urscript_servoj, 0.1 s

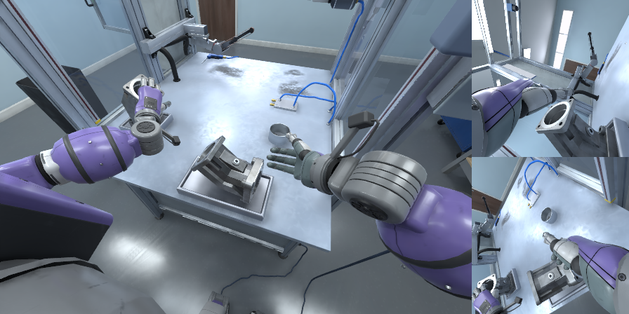R joints 44 38 -53 138 36 -69 150, 349 55 226, 12 97 -22, 66 -24 -71, 0, tips 64 95 80, 23 80 105, 5 84 111, -13 79 106. L joints 19 64 -33 109 -35 -69 67, 483 480 179, 44 75 -49, -73 -2 -68, 14, tips 75 -62 103, 22 -93 121, 4 -90 117, -13 -83 111. Torso joints 540. Camera 75 25 530, 60 21 -77, 33 -94 0
servoj([0.7722, 0.6564, -0.9329, 2.4169, 0.6338, -1.2082, 2.6247]) # right
rq_move(255) # right
set_thumb([0.064, 0.095, 0.080]) # right
set_index([0.023, 0.080, 0.105]) # right
set_middle([0.005, 0.084, 0.111]) # right
set_ring([-0.013, 0.079, 0.106]) # right
servoj([0.3351, 1.1238, -0.5825, 1.8958, -0.6120, -1.2116, 1.1773]) # left
rq_move(217) # left
set_thumb([0.075, -0.062, 0.103]) # left
set_index([0.022, -0.093, 0.121]) # left
set_middle([0.004, -0.090, 0.117]) # left
set_ring([-0.013, -0.083, 0.111]) # left
set_torso([0.540])

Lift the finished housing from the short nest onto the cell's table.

set_thumb([0.064, 0.095, 0.081]) # right
set_index([0.023, 0.080, 0.104]) # right
set_middle([0.004, 0.084, 0.111]) # right
rq_move(8) # left
set_thumb([0.021, 0.007, 0.125]) # left
set_index([0.021, -0.102, 0.125]) # left
set_middle([0.004, -0.102, 0.124]) # left
set_ring([-0.012, -0.106, 0.121]) # left
